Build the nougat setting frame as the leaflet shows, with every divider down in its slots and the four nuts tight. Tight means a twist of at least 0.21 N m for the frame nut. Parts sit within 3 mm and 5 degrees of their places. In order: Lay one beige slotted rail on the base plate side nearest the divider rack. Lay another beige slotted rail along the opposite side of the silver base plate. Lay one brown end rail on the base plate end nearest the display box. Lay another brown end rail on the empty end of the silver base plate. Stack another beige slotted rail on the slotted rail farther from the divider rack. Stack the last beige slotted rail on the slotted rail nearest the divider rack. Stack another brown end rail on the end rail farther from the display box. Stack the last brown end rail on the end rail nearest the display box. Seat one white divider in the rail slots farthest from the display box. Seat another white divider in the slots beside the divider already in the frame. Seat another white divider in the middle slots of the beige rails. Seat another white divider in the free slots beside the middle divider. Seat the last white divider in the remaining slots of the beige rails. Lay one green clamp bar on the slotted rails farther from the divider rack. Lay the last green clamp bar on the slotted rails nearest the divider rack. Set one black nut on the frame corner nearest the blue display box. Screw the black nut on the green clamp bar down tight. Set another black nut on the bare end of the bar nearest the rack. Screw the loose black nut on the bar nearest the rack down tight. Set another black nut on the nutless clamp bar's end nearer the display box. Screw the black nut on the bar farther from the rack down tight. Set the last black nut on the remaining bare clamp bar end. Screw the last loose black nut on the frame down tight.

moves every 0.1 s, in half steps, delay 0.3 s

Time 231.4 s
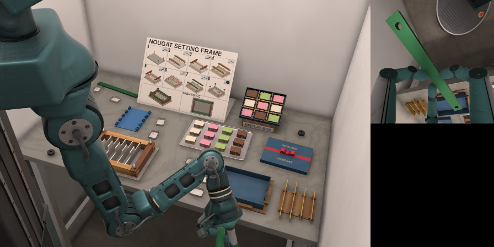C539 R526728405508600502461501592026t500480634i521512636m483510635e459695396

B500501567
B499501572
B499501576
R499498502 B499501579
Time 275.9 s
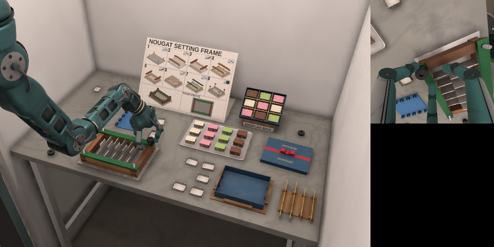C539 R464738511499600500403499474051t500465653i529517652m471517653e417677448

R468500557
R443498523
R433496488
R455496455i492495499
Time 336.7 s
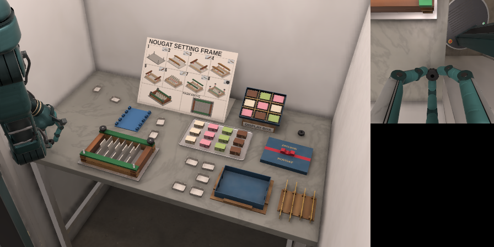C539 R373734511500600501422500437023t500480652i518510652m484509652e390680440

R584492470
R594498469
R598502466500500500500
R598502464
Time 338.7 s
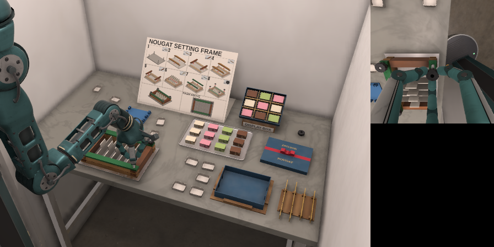C539 R454730483499600500422500437023t500480652i518510652m484509652e402684420

R497522497
R496518499
R498512501
R500508500
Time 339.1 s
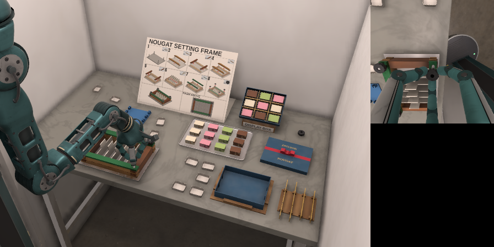C539 R453733483500600501422501437023t500480652i518510652m484509652e401684418

R500508500
R500510500
hold
hold
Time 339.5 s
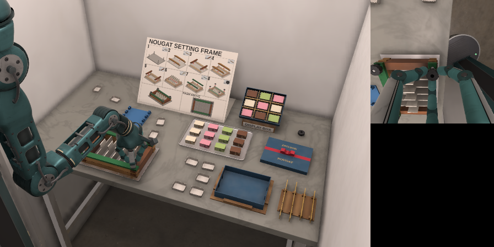C539 R453735483500600501422501437023t500480652i518510652m484509652e400684418

hold
hold
R500504500
R500508500
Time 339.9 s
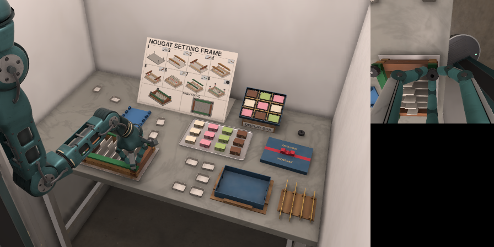C539 R453736483500600501422501437023t500480652i518510652m484509652e400684418

R500508500
R500506500
R500504500
R500502500500506500500
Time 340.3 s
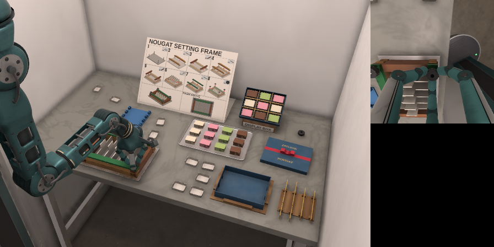C539 R453737483500600501422501437023t500480652i518510652m484509652e400684418

R500502500499540502500
R500502500499578502500
R498502499500598500500
R498502499500602500500t500506497i493496497
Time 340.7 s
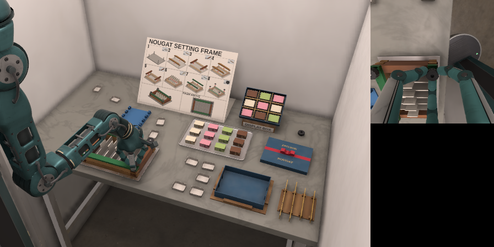C539 R453738483500600501415501447023t500480652i518510652m484509652e401684419

R498502499498572499500
R498502499498530499500
hold
hold
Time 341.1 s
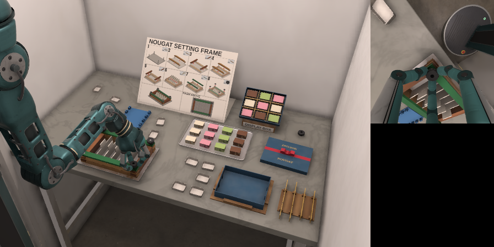C539 R453738483501600502400501510023t500480652i518510652m484509652e404683425

Rt500504499i496498499m505497498
Rt500501500i499500500m501499500
Rt500499500i501500500m499500500
Rt500499500i501501500m499501500
Rt500498500i502501500m498501500
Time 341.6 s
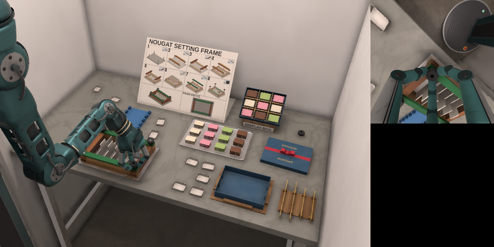C539 R453738483501600501401501512024t500479652i518510652m483510652e405683426

Rt500498500i503501500m498501500
Rt500492500i507504500m493504500
Rt500489500i509505500m490506500
hold
Rt500496500
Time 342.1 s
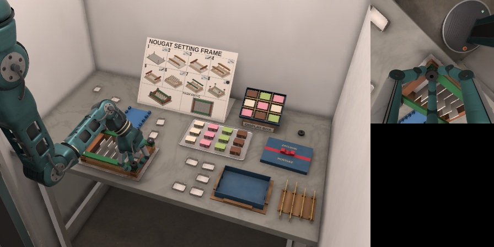C539 R453738483501600501401501512029t500476652i520512652m481511652e404683426

hold
hold
R511498499499500502500
R537496496
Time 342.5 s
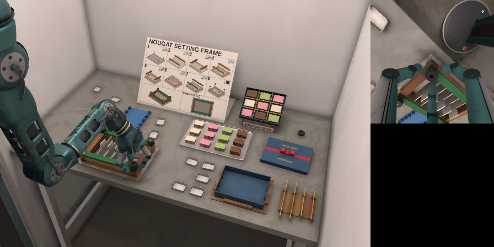C539 R453738483501600501401501512050t500466652i529516652m472516652e404683426

R544496505498500501500
R511498533
R472500546
R440498528
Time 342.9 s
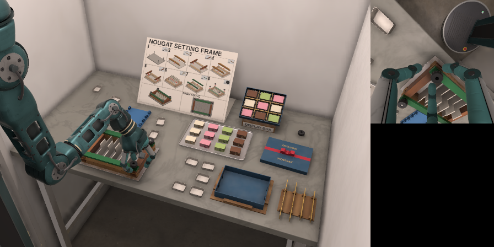C539 R459737483500600500401500512050t500466653i529517652m471517652e407683429

R435496495i493496499
R457500454
R494502436i499499500
R528504433499502504500
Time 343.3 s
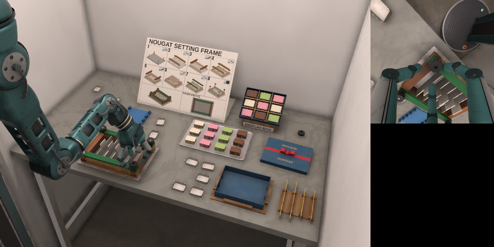C539 R449737488500600500401500512051t500466653i530517652m471517652e405683429

R551500463t500507498
R558500509t500502499
R545502547t500500501
R512504564t500499500m508495498
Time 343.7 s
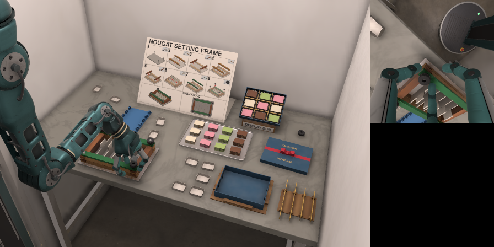C539 R453737477499600501401498512053t500467652i528516652m467519653e403684422

R475502555t500499500m503498499
R443500523m501500500
R436498492
R457500454
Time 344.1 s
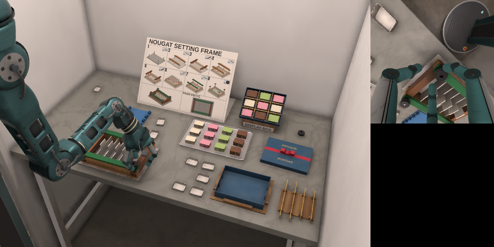C539 R456738487499600499401499512054t500467652i534520653m471516652e407683431

R495500438
R532504441t500508499
R556502473t500506499
R559500513t500501500
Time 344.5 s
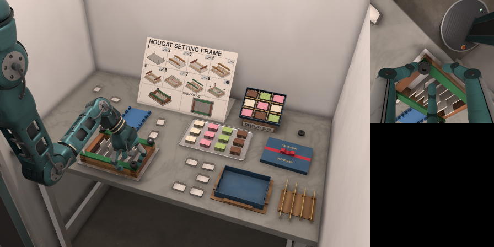C539 R448738481500600500401500512053t500462653i529517652m471517652e403684423

R545498547
R510500564m507496498
R471500556m502499499
R441496524
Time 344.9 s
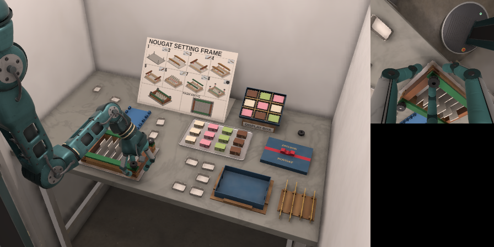C539 R458738482499600500401499512052t500467652i529517652m469518653e407683428

R436494490i493496499m500500501
R456498452
R493500438
R528504440t500508499i501500500
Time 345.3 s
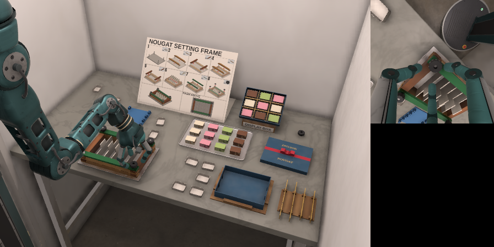C539 R449737487500600500401500512051t500466652i530517653m471517652e405683429

R555500470t500507499
R559500511t500501500
R545502545m504498499
R511504562t500499500m507496498
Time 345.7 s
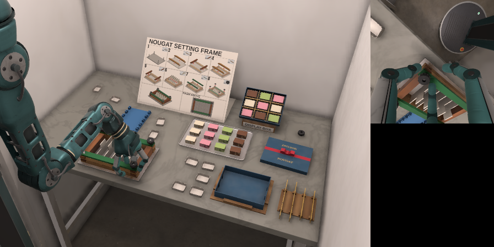C539 R453737477499600501401499512053t500467653i529517653m467519654e403684422

R473502557
R445498525m501500500
R438496492i493496499
R455498453i496498499
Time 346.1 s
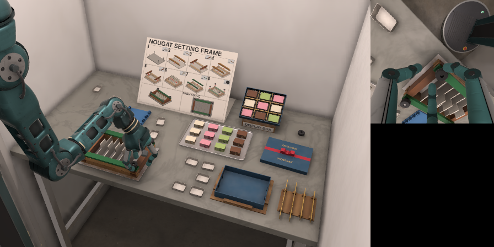C539 R456738487499600499401499512055t500466653i535520654m471517652e408682431

R493500440i499499500
R528504440
R553500470t500507499
R559498511t500502500
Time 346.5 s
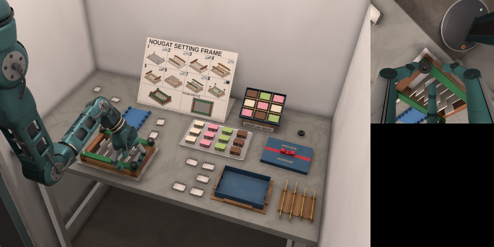C539 R448737481500600500401500512054t500461654i529517652m471517653e403684423

R547498545
R511500562t500499500m507496498
R473502557m502499499
R445500525
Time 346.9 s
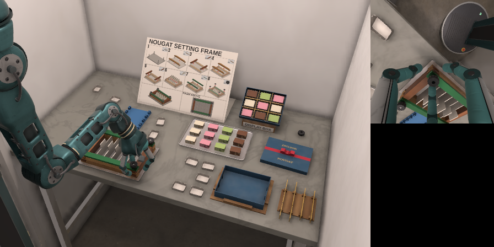C539 R458737481499600500401499512051t500467653i529517653m469518653e406683428

R438500492i493496498
R457502454
R495500438i499499500
R531502438
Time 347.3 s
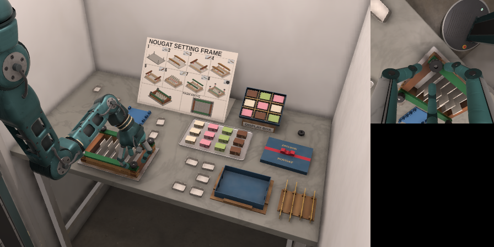C539 R449737487500600500401500512051t500466653i530517653m471517652e405683429

R555500468t500506498
R561498512t500501499
R547498545
R513502562m508495499
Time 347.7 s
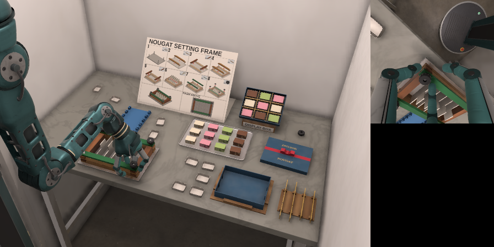C539 R454738477499600501401499512054t500466652i529517653m466520653e403684423

R473502555m503499500
R441500522
R434498491i492496498m499500500
R453500453
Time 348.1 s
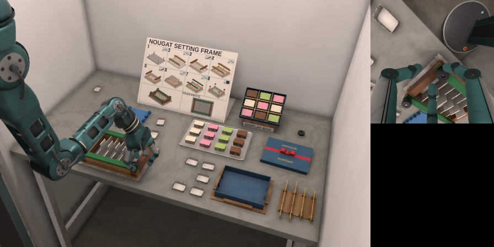C539 R457738487499600499401499512055t500466652i536521654m471516652e408682432

R491500439i499499500
R530506440t500506499
R557504471t500505500
R561502512t500501500
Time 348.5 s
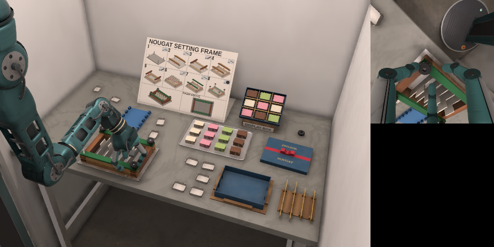C539 R448738480500600500401500512053t500463653i529516652m471517653e403684423

R547498547m506497499
R510500564m509495498
R471498556m503498499
R440496526m501500500
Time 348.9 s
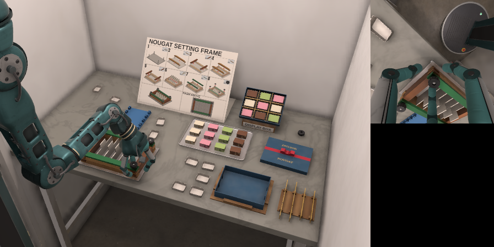C539 R459738481499600501401499512052t500467652i529517653m468518653e406683428

R435494493i493496498
R455500455
R493500440i499500499
R530504440t500507499
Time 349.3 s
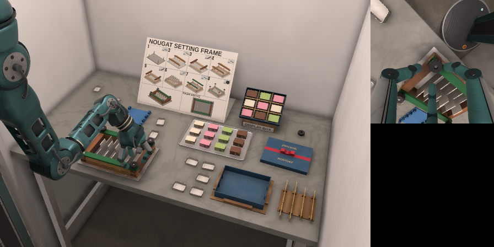C539 R449737487500600500401500512051t500466652i530517653m471517652e405683429

R554500472t500507499i501500500
R559500513t500501500
R545500547
R511502562m507496498
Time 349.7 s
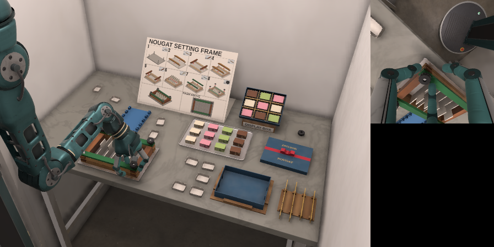C539 R453738477499600501401499512053t500467652i529517652m467519653e403684423

R473500555m502499499
R443498523i498499500
R447498495i492496499m499500501
R488502469
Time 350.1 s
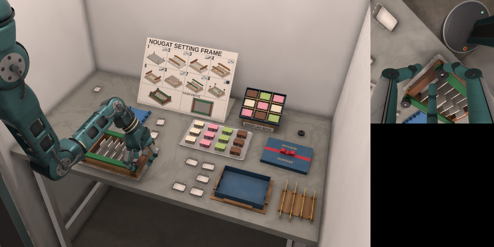C539 R456738487499600499401499512055t500467652i536521653m472516652e408682432

R522502467i499499500
R523502480
hold
hold
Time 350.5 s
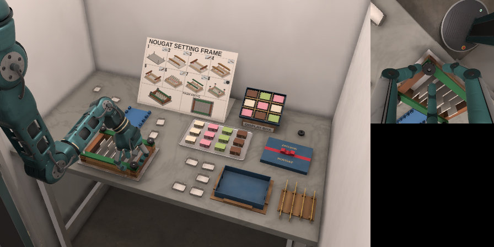C539 R452738484500600500401500512050t500467652i529517652m471517653e405683427

hold
hold
R526500497
R546500499
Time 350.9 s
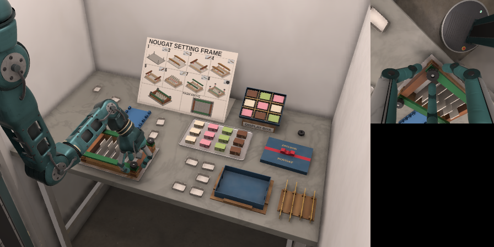C539 R453738483499600500401499512050t500467652i529517652m471517653e405683427

R524500524
R483502545
R449500533
R433500507501500498500
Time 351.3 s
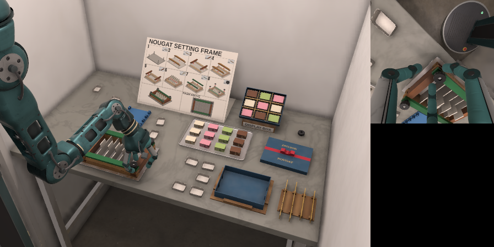C539 R459738484499600500401499513050t500467652i529517653m471517653e408683430

R449502466i495497499
R483502439i499499500
R522504432
R547502453t500508499
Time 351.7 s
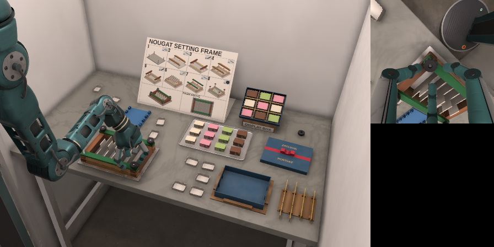C539 R448738486501600500401501512053t500463653i529517653m471517653e404683427

R559500499t500502500
R553500539
R522500561m508495498
R482498561
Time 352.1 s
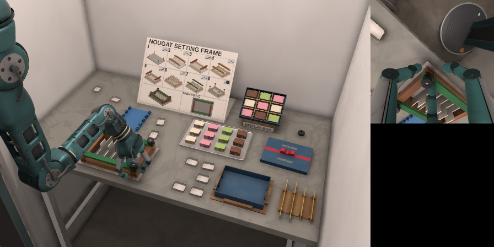C539 R455738478499600500401499512056t500467653i529517653m464521654e404683424

R449498531
R435494502m499500500
R450496464i495497498
R481498444i498499499
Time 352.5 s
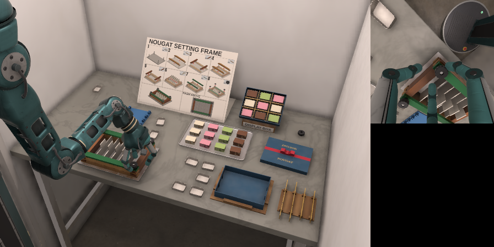C539 R454738488500600499401500512053t500467653i533519654m471517652e407683431

R520502439
R550500458t500508498
R561498499t500503499
R551500538t500500499m502499500
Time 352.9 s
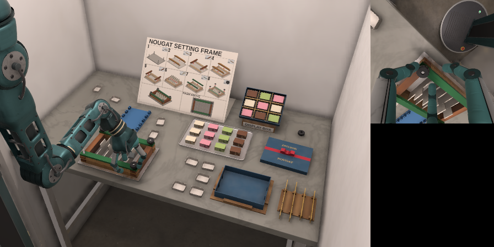C539 R450738479500600500401500512052t500465653i529517652m471517652e403684422

R520504560t500499500m508496498
R481504563m504498499
R448502535m501499500
R434498506
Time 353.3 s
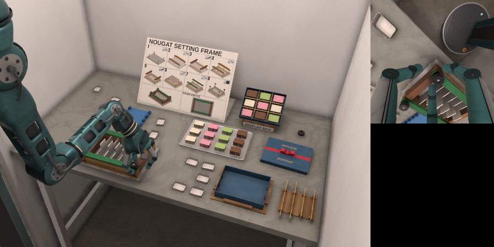C539 R458738484500600500401500512051t500467652i529517652m470517653e407683430

R448500464i494497499
R478502439i499499500
R518506432
R546502451t500509498
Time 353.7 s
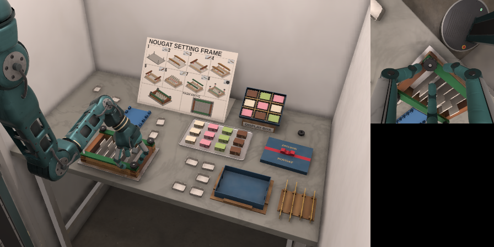C539 R448738487501600501401501512053t500462653i529517652m471517653e404683427

R559498497
R551500538t500501500
R523500563m507496498
R485500564
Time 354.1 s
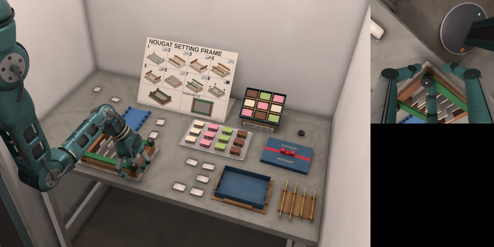C539 R455738478499600500401499512054t500467652i529517652m465520654e404683424

R452500534m501500500
R436498504i493496499
R450500464
R480500440
